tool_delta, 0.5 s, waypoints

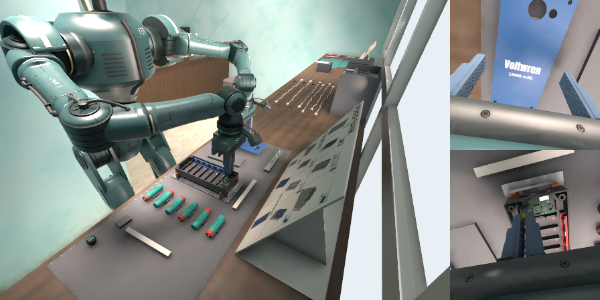R 17 394 507, 0 100 0, -52 0 -85, 4. L 74 419 753, 0 100 0, -55 0 -83, 100. Base. Camera 462, 1 54 84, 100 -2 0

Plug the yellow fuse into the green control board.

R498500520500500500496 L500500500 B500500500
